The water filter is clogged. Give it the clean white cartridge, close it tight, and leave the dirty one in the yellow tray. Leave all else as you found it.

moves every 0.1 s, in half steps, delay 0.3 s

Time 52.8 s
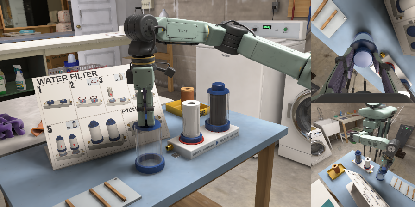C519 R493571445500600500505500600042e565526496

R517410515501494502500
R527412523501494502500
R536414528500494500500
R548420536500494500500
R556430541500494500500
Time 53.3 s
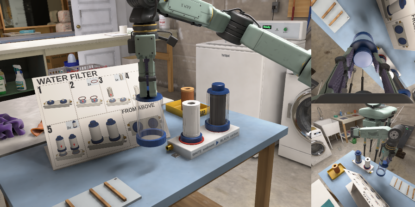C519 R496549448499600500500500600042e568517495

R566440548502494499500
R573446554501494497500
R576456557499494498500e568484543
R577466561499494498500e572486543
R569484551501494497500e566494539
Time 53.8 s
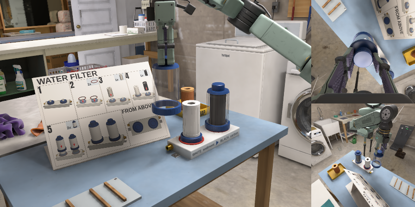C519 R510533458499600500495500600042e578511500

R556500541501494497500e553502534
R534518525499494498500e533512527
R519526514
R507520506
hold
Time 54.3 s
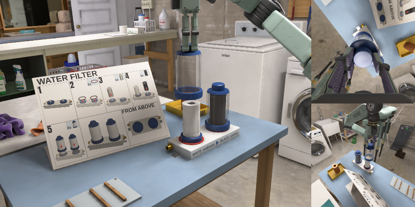C519 R526528470500600500489500599042e594508510

hold
hold
R500518500501498502500
R499540503
R499556503500494500500
R499560503499490498500
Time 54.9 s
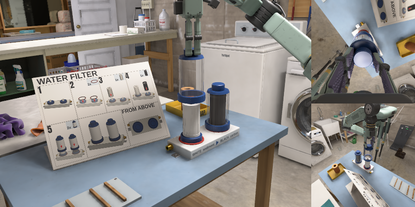C519 R528531472500600500488500599042e597511514

R500564500500486500500
R500566500500486500500
R502566499500486500500
R502562499500486500500e502530514
R501548497500490500500e502522510
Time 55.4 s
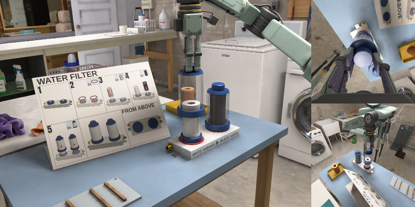C519 R528544472500600500481500598042e597518518

R500536500500494500500e500516506
R500524500
R500522500
R500522500
R500520500
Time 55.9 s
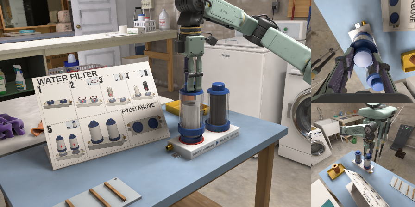C519 R528559471500600500472500596042e598526522

hold
R503504501
hold
hold
R501504502502526499500
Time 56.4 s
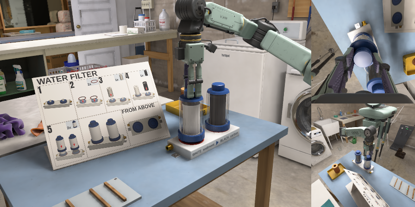C519 R528563471499600500471500596042e598529523

R501504502501558497500
R501504502499586498500
R501504502499604498500
R501504502500616500500
R501504502500616500500e512474493
R501504502500618500500e505488496
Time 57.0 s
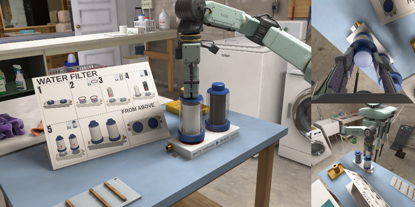C519 R528564472500600500515500599042e600525522

R501504502500616500500e500502500
R501504502500616500500e504496498
R500504500500614500500e502496499
R500504500500614500500e499504503
R501504502500616500500e501502502
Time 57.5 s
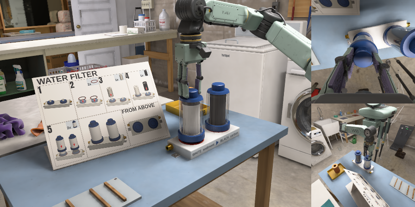C519 R528564472500600500593500537042e602519520

R501504502500618500500e499508503
R501504502500614500500e504498500
R499504503500618500500e501502502
R498504501500616500500e503498501
R499504503500618500500e499504503
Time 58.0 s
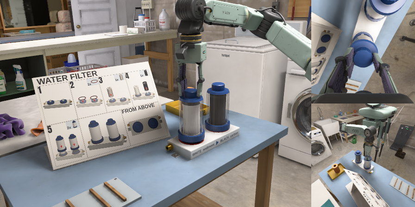C519 R529564471500600500580500440042e602519520

R499502503500616500500e499506503
R499504503500616500500e501502502
R499504503500618500500e503502501
R499504503500618500500e504498500
R500504504500618500500e502506504
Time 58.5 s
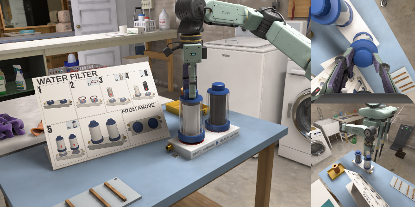C519 R529564471500600500491500400042e602519520

R500504504500616500500e501502502
R500504504500618500500e499506503
R500504504500618500500e504498500
R500504504500616500500e503500501
R500504504500616500500e509486496
